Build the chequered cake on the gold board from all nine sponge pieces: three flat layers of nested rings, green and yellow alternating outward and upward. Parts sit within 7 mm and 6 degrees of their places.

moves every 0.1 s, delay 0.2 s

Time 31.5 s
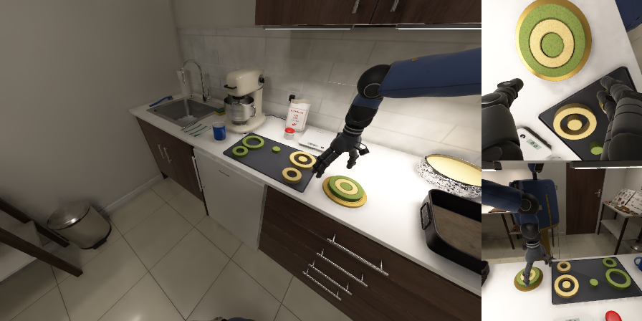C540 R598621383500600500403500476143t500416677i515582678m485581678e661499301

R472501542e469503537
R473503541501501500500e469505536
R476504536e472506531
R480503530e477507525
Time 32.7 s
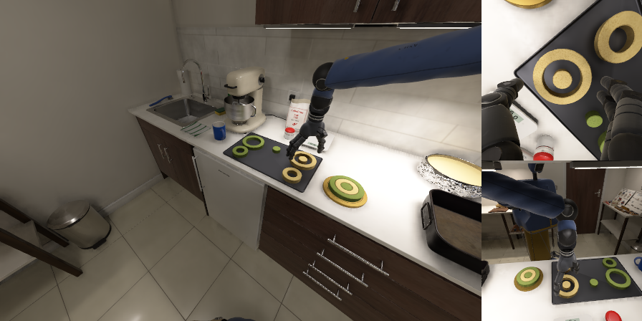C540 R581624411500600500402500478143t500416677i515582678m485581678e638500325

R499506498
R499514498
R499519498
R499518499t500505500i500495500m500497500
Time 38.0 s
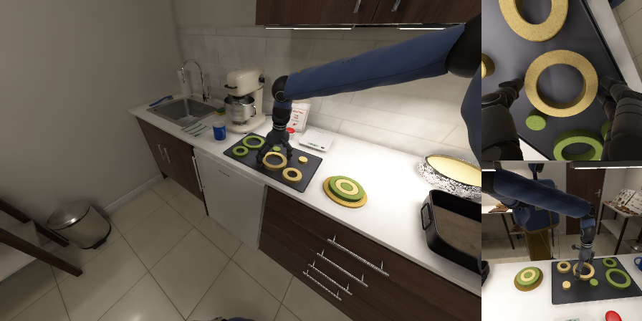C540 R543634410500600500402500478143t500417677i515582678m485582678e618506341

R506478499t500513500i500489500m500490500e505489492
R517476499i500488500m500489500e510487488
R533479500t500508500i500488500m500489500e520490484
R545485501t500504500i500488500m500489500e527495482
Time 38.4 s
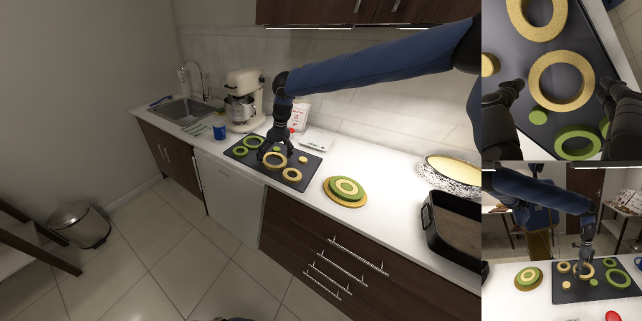C540 R545627409500600500402500478127t500425677i515575678m485576679e620501338

R552492501t500503500i500488500m500489500e530500481
R553497501500500500500t500505499i500488500m500489499e529502482
R547499501t500507499i500488500m500489499e525503484
R539500500t500508500i500488500m500488500e519504488
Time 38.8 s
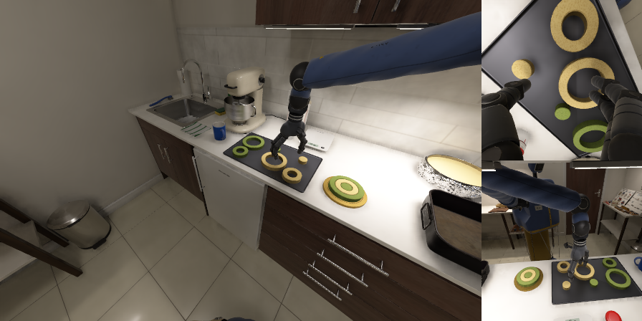C540 R564622410500600500403500478107t500432677i515560678m485562678e632499329

R529502500t500509500i500488500m500487500
R520502500t500509500i500488500m500488500
R511501500t500509500i500489500m500488500
Rt500509500i500495500m500495500
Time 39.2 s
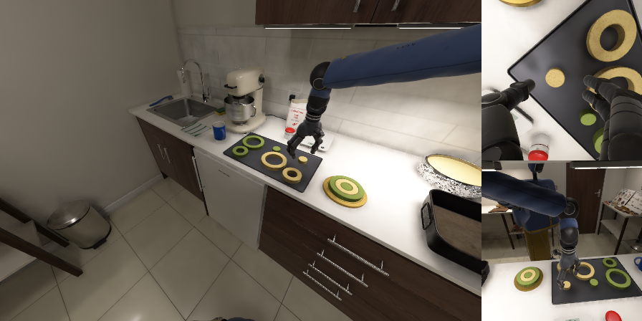C540 R579623411499600500403499478083t500442677i515546678m485548678e638500325

Rt500512500i500496500m500495500
Rt500512500m500496500
Rt500501500m500499500
Rt500502500i500496500m500495500
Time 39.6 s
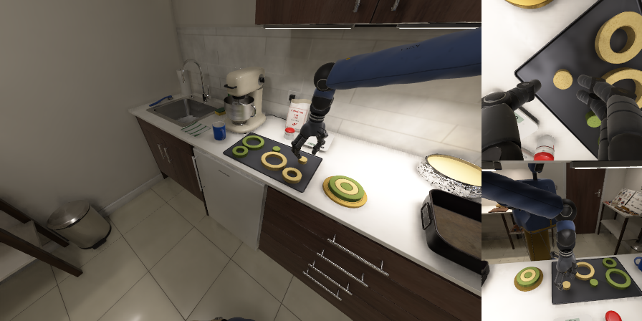C540 R581624411500600500403500478059t500456677i515538678m485539678e639501324

R499501499t500505499i500494499m500493499
R499508499t500505500i500501500m500499500
R498515498t500501500i500501500m500501500
R498518498t500501501i500503501m500503501
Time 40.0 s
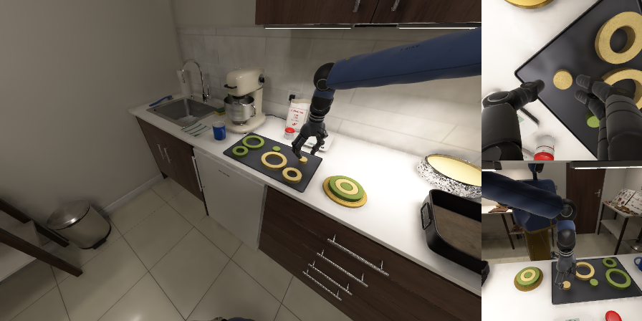C540 R581625411500600500403500478051t500460676i515534678m485534677e639501325

R499516499t500505500i500494500m500494500
R499510500t500512500i500488500m500489500
R499505499t500512500i500488500m500488500
Rt500512500i500488500m500488500
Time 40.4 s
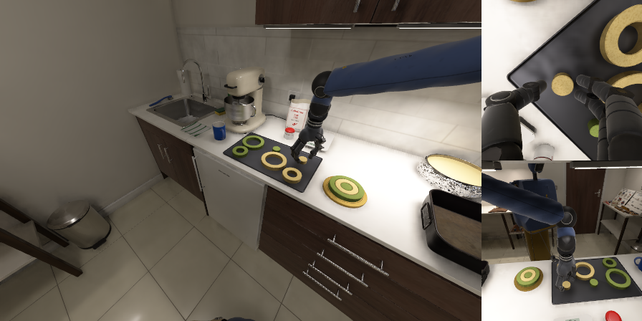C540 R581632411500600500403500478047t500463677i515533678m485533678e639506327

R499500499t500501499i500499499m500500499
R499501499t500504498i500498498m500498498
Rt500507497i500496498m500496498
Rt500508498
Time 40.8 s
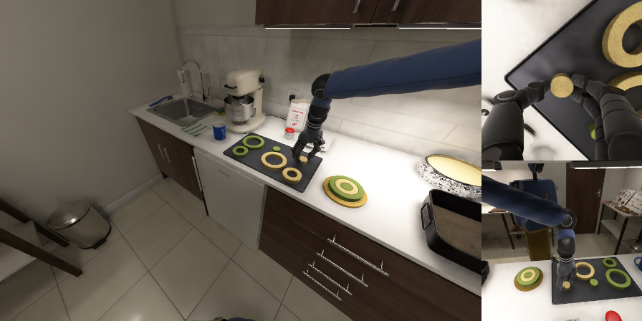C540 R581633411500600500403500478036t500468677i515527679m485527678e640506327

R499497499t500508498i500494499m500494499e498498501
R499492499
R498487499
R498484499
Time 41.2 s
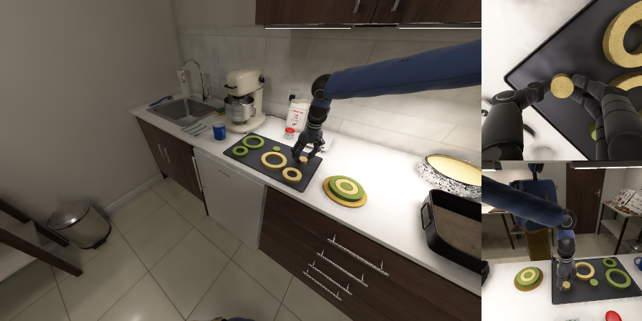C540 R581633411500600500403500478035t500469676i515527678m485527678e639505327

R499485499
R499490499
hold
hold
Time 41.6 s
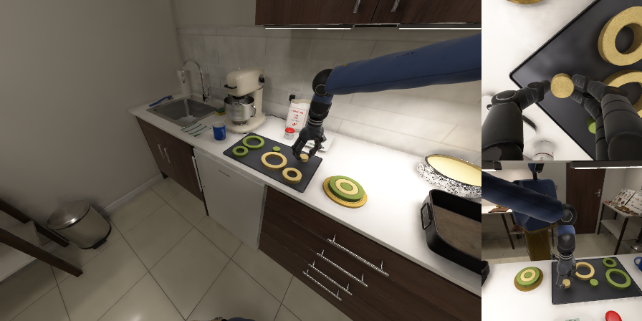C540 R581628411500600500403500478035t500469676i515527678m485527678e639502325

R503497493
R508495485
R514492476500501500500
R518491469e523497477
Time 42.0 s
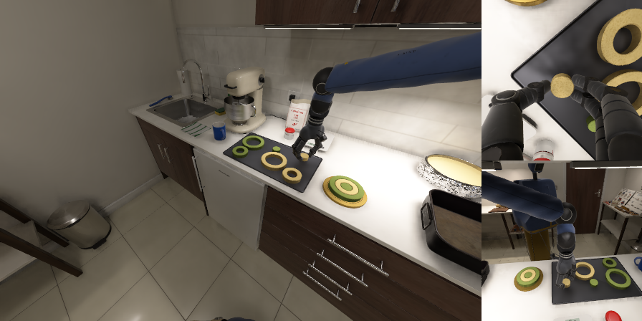C540 R582627409500600500403500478035t500469676i515527678m485527678e642502323

R523490462500502500500e528496470
R526490456e533498464
R528491453499502500500e535501461
R528493452499502500500e534504460
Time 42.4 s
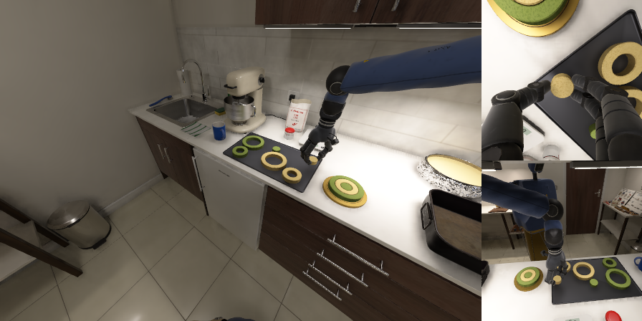C540 R590624396500600501402500480035t500469676i515527678m485527678e654500310

R528496452499502500500e533506459
R528498453499502499500e531508459
R524499459499503499500e526510465
R519501466e522510470
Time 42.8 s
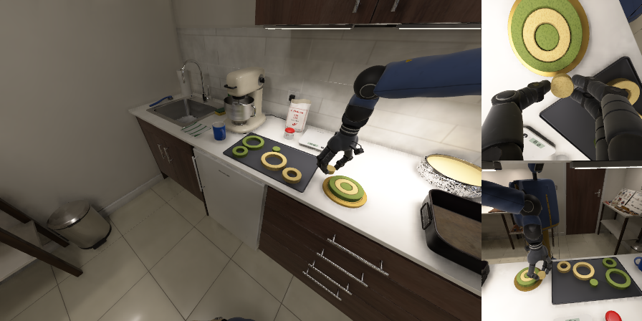C540 R602622376500600501402500482035t500469676i515527678m485527678e668502292

R514502475499502500500e515509478
R509501484
R504500491
hold
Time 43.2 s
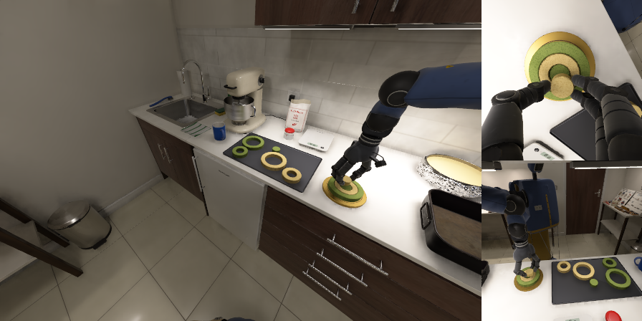C540 R610622364500600501401500486035t500469676i515527678m485527678e675505281

hold
hold
R500501499
R500504498t500506499i500496499m500496499
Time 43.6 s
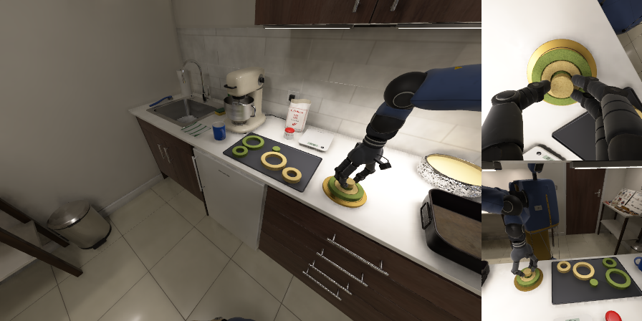C540 R611623363500600500401500486035t500469676i515527678m485527678e675505281

R499506498t500502500i500498500m500498500
R499505499t500499500i500501500m500501500
Rt500498500i500502500m500502500
Rt500497500i500504500m500504500
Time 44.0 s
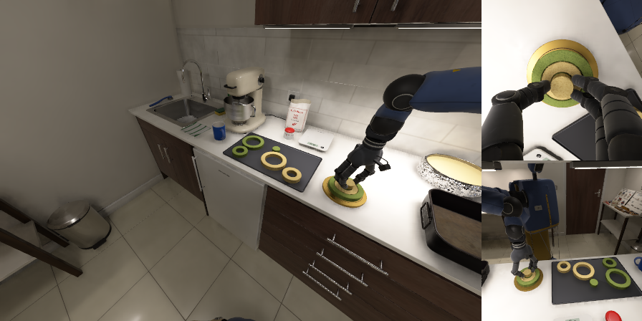C540 R611625362500600500401500486036t500469677i515527678m485528678e675506282

Rt500496500i500505500m500505500
Rt500494500i500508500m500507500
Rt500496500i500506500
Rt500499500i500502500m500502500
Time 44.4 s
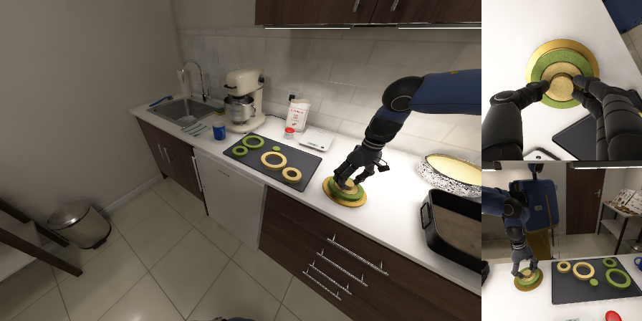C540 R611625363500600500401500486045t500465677i515532678m485532678e675506282

R499492499t500498500i500503500m500503500
R498484499
R491479503500501500500t500490500i500510500m500511500
R481478509t500483500i500518500m500518500e488487513
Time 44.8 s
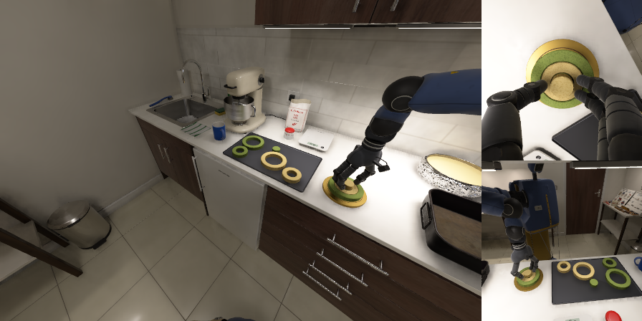C540 R611623362500600500401500486053t500461677i515537678m485537678e675505280

R468481518500501500500t500480500i500520500m500520500e478482526
R458487525500502500500
R453493527
R452496528500502500500e468492542
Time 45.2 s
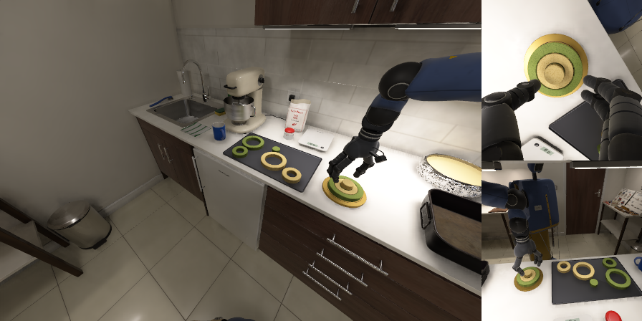C540 R602616368500600500401500487089t500443677i515555679m485555679e667498290

R452498527500502500500e466493541
R451499527501502500500e465496540
R451500527501502500500e466499538
R452501527501502501500e465501537
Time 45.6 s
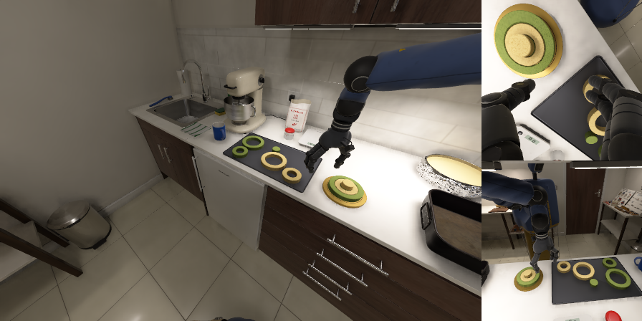C540 R583615379501600499400501490097t500439677i515559678m485559678e652494308

R452502527500502501500e464502535
R452502527501502501500e462504535
R452502527501502500500e462505533
R452503527501502500500e460506532
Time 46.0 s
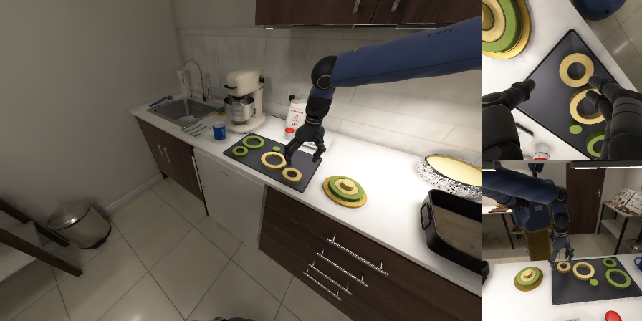C540 R563616391500600499400500494097t500439677i515559678m485559678e636494323

R451503527e459508531
R452503527501502501500e458508529
R452504527501502501500
R452504527501502500500
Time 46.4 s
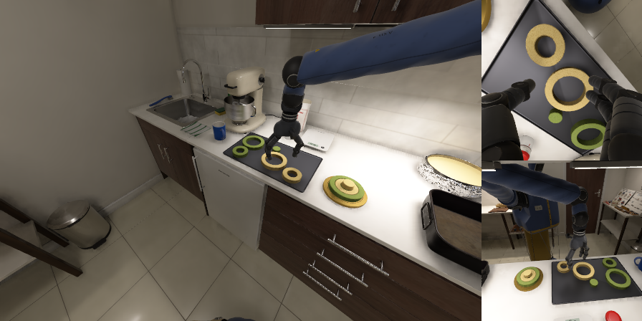C540 R544618403501600499400501496097t500439677i515559678m485559678e618495336

R452504527501502500500
R452504527501502500500e453511523
R452505527501502500500e451511521
R452503527501502500500e450513520
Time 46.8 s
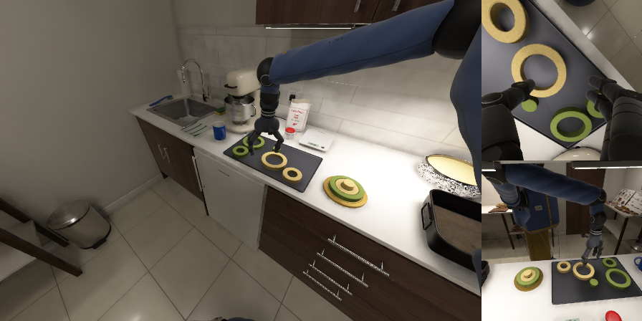C540 R524620415500600499400500499097t500439677i515559678m485559678e599499346

R457503524501502500500e456513516
R464503520501502500500e463512512
R474502514e471510509
R481501510501501500500e479508506
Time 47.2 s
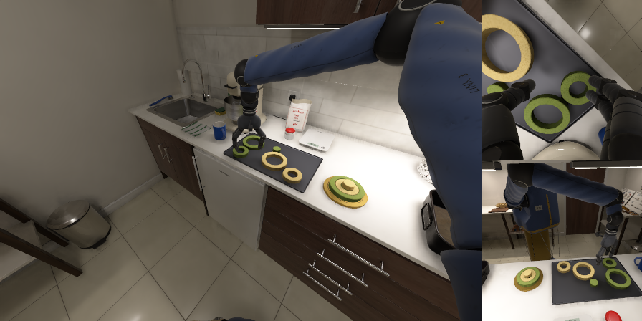C540 R506622425500600499400501502097t500439677i515559678m485559678e580503353

R489500505
hold
hold
hold
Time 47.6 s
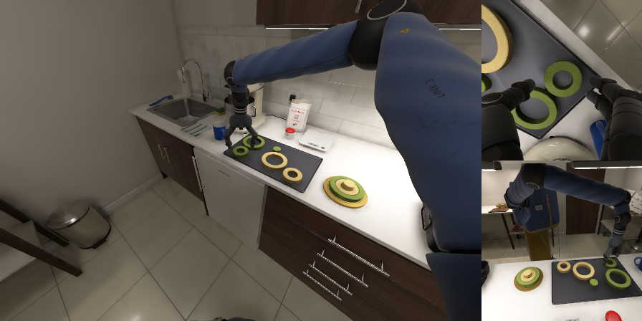C540 R500623429501600499400501504097t500439677i515559678m485559678e574505354

R499507499
R499516500
R499521500
R499519500t500505500i500497500m500496500
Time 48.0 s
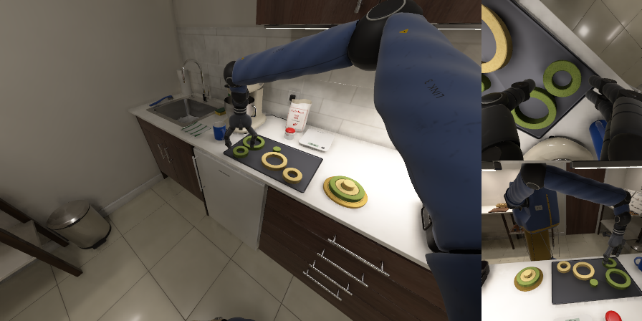C540 R500626430500600500400500504097t500439677i515559678m485559678e574507355

R499513499t500513500i500489500m500489500
R500505499m500489500
R500501498i500489500m500488500
Rt500500499i500500499m500499500
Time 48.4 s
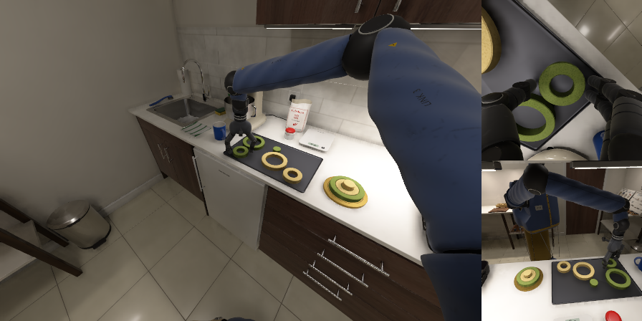C540 R500633430500600500400500504084t500447677i515553678m485553678e574511356

R499501499t500503499i500498499m500498499
Rt500508499i500497499m500496499
Ri500495500
R499498499t500510500i500493500m500493500
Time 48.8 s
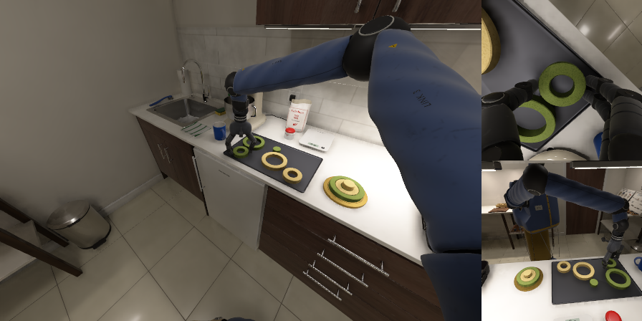C540 R500633430500600500400500504083t500447676i515552678m485551678e574511357

R499493499
R499487499
R499479499e498489496
R498475499e497487495
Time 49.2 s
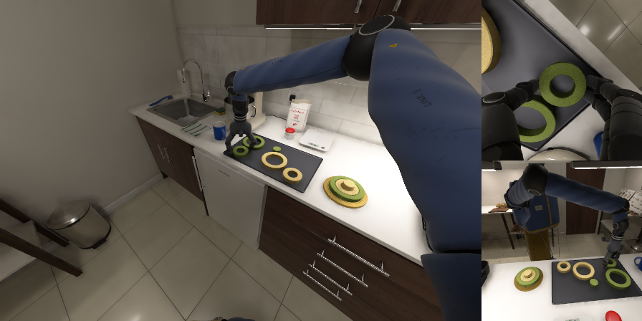C540 R500631430500600500400500504081t500448677i515552678m485551678e575510356

R498481499e497492497
hold
hold
hold
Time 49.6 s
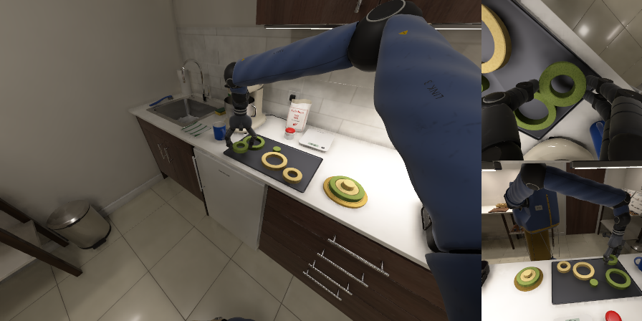C540 R500624430500600500400500504081t500448677i515552678m485551678e574506355

hold
hold
R499498498
hold
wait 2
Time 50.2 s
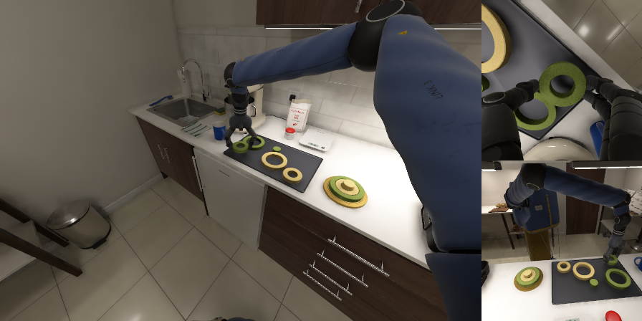C540 R500624430500600500400500504081t500448677i515552678m485551678e574506354

R506498494
R514498490
R524496485
R530496480
R539495475e543493487
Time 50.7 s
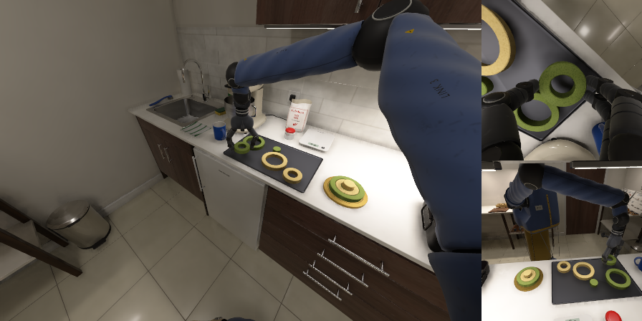C540 R504624427500600500400500504081t500448677i515552678m485551678e581504353

R545495471e548491483
R548493470499499500500e550492481
R548493470e550494479
R548494470499499500500e548494477
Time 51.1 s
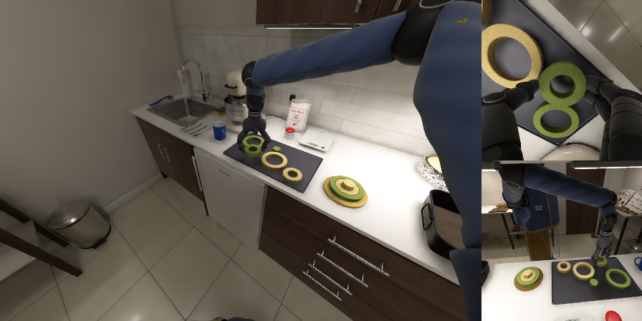C540 R521622417500600501400500504081t500448677i515552678m485551678e601500346

R548494470
R548493470
R548494470e545497472
R548493470499499500500e543496470
